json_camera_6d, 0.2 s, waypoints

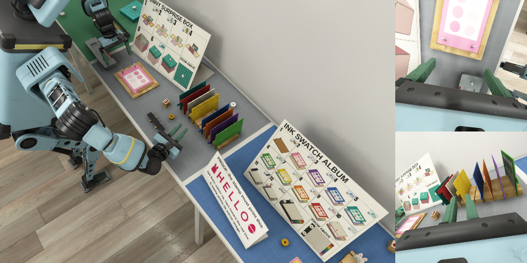R -63 -11 1270, 56 -64 52, 78 62 -8, 19. L -384 -359 1532, 15 69 71, -79 52 -33, 110. Base. Camera 1168, 0 -54 -84
{"right": {"position": [-0.063, -0.011, 1.270], "rotation": [0.273, -0.450, -0.850, 0.780, 0.620, -0.077], "gripper": 0.019}, "left": {"position": [-0.384, -0.359, 1.532], "rotation": [0.594, 0.508, -0.624, -0.790, 0.515, -0.332], "gripper": 0.110}, "base": [0.000, 0.000, 0.000]}

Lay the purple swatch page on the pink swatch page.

{"right": {"position": [-0.046, 0.008, 1.265], "rotation": [0.149, -0.487, -0.860, 0.759, 0.615, -0.216], "gripper": 0.019}, "left": {"position": [-0.384, -0.359, 1.533], "rotation": [0.594, 0.508, -0.624, -0.790, 0.515, -0.332], "gripper": 0.110}, "base": [0.000, 0.000, 0.000]}
